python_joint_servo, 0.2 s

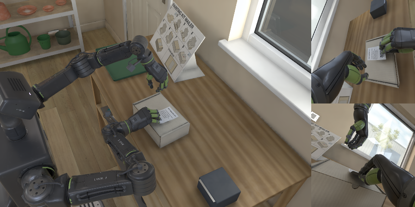R joints 96 23 -108 118 -4 -93 114, 556 -14 902, 82 11 -57, 58 -9 81, 0, tips 14 40 124, 20 50 125, 4 53 125, -12 49 120, -28 49 109. L joints 101 15 -64 56 82 -91 -13, 601 74 982, 0 20 -98, -60 78 16, 16, tips 15 -31 124, 21 -62 125, 4 -62 125, -13 -62 122, -28 -65 109. Torso joints 227. Base. Camera 138 -763 1843, 34 62 -71, 88 -47 2
right.servo_j([1.670, 0.394, -1.876, 2.059, -0.067, -1.631, 1.981])
right.gripper.move(0.000)
right.move_thumb(0.014, 0.040, 0.124)
right.move_index(0.020, 0.050, 0.125)
right.move_middle(0.004, 0.053, 0.125)
right.move_ring(-0.012, 0.049, 0.120)
right.move_little(-0.028, 0.049, 0.109)
left.servo_j([1.756, 0.256, -1.116, 0.986, 1.424, -1.587, -0.235])
left.gripper.move(0.016)
left.move_thumb(0.015, -0.031, 0.124)
left.move_index(0.021, -0.062, 0.125)
left.move_middle(0.004, -0.062, 0.125)
left.move_ring(-0.013, -0.062, 0.122)
left.move_little(-0.028, -0.065, 0.109)
torso.move(0.227)
base.move(0.000, 0.000, 0.000)

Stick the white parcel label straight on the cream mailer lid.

right.servo_j([1.668, 0.393, -1.877, 2.058, -0.069, -1.631, 1.983])
right.move_thumb(0.016, 0.054, 0.119)
right.move_index(0.020, 0.039, 0.121)
right.move_middle(0.004, 0.051, 0.124)
right.move_ring(-0.011, 0.048, 0.119)
right.move_little(-0.028, 0.050, 0.109)
left.servo_j([1.748, 0.259, -1.102, 0.957, 1.479, -1.575, -0.231])
left.move_thumb(0.015, -0.032, 0.124)
left.move_index(0.021, -0.062, 0.126)
